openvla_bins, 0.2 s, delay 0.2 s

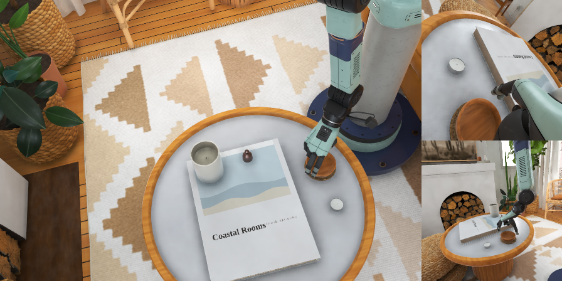R 346 58 1257, 13 52 84, -61 71 -34, 96, tips 15 -11 123, 23 106 124, 6 106 125, -10 40 66, -22 39 60. Camera 1581, -13 -52 -85

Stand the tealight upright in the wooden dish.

132 144 115 128 128 128 214 127 132 128 128 122 128 128 121 128 128 128 128 128 128 128
